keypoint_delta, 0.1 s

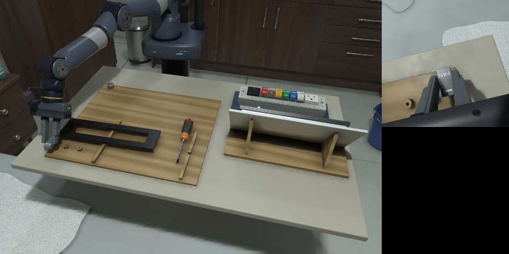R -442 660 719, -11 83 -55, -98 0 19, 22. Base. Camera 715, 0 64 76, 100 0 0

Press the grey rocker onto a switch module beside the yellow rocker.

R510448508479500505521500497 B500500500
